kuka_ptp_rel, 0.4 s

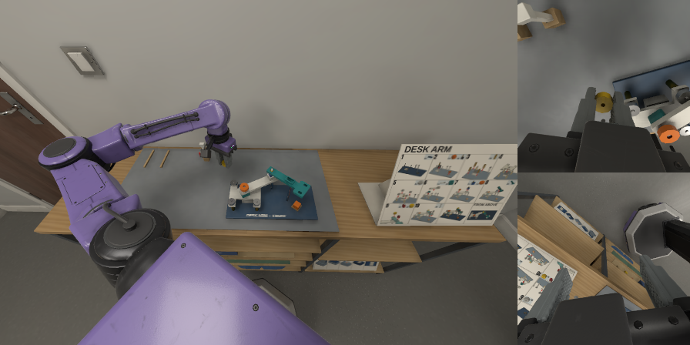R joints 160 73 46 116 68 131 -93, 391 -335 302, 0 0 -100, -99 10 0, 94. L joints 72 89 110 120 -53 -112 71, 407 393 125, 0 1 -100, 7 -100 -1, 23. Torso joints 709. Base. Head 34 52. Camera 113 42 618, 52 34 -78, 56 -83 0

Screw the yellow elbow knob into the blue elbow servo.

R: PTP_REL {A1 -0.08, A2 0.04, A3 0.00, A4 0.07, A5 0.00, A6 -0.11, A7 0.10}
L: PTP_REL {A1 5.22, A2 -15.45, A3 1.49, A4 -2.14, A5 8.29, A6 -12.38, A7 46.97}
L: GRIP(0.8)
